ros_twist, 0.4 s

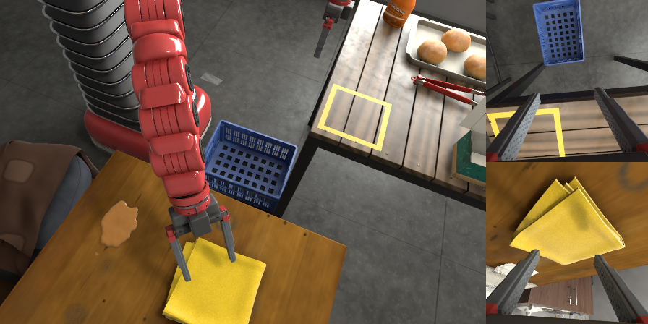R 639 -676 827, 42 -41 -81, 69 73 -1, 80. L 671 -3 851, 0 0 -100, 0 100 0, 80. Camera 704 -809 1474, -12 49 -86, 92 38 8

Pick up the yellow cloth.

right_twist: {linear: {x: 0.003, y: -0.003, z: -0.047}, angular: {x: 0.00, y: 0.00, z: 0.00}}
right_gripper: {position: 0.080}
left_twist: {linear: {x: 0.000, y: 0.000, z: 0.000}, angular: {x: 0.00, y: 0.00, z: 0.00}}
left_gripper: {position: 0.080}
